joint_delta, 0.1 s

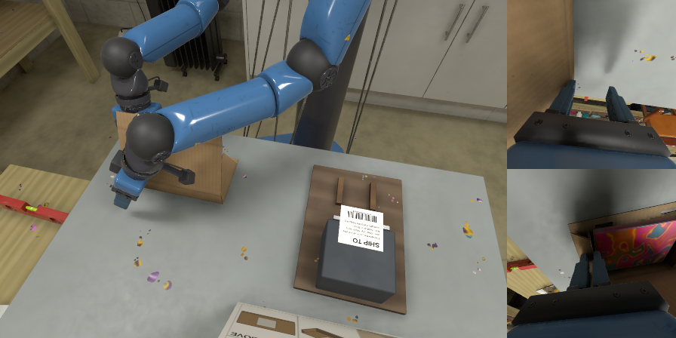R joints -25 11 88 7 -85 -13, 498 10 821, 17 20 -96, -62 78 6, 11. L joints -5 12 84 22 -76 -49, 580 89 836, 32 -39 -86, 79 61 1, 57. Torso joints 708. Base. Camera 572 533 1385, -34 -47 -81, -79 62 -3

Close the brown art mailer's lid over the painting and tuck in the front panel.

R502501479510517497497 L496500486501506500502 T498 B500500500
